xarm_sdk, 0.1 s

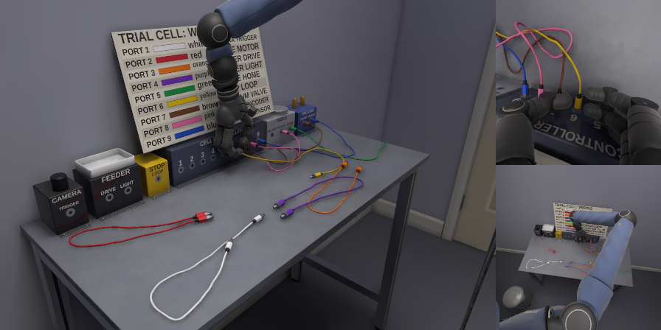R 749 -467 58, -9 -23 -97, 28 93 -25, 18, tips 0 -21 158, 15 19 160, -15 20 161. Camera 329 552 505, 33 -85 -41, -93 -36 0
arm.set_servo_cartesian([748.5, -467.1, 57.6, -165.8, -1.0, 163.0])
arm.set_gripper_position(100)
arm.move_thumb(0.0, -21.1, 158.1)
arm.move_index(15.2, 19.1, 159.9)
arm.move_middle(-15.2, 19.7, 160.6)

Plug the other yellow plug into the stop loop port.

arm.set_servo_cartesian([727.5, -460.7, 65.7, -166.1, -0.6, 165.5])
arm.set_gripper_position(98)
arm.move_index(15.2, 19.2, 159.8)
arm.move_middle(-15.2, 19.5, 160.0)
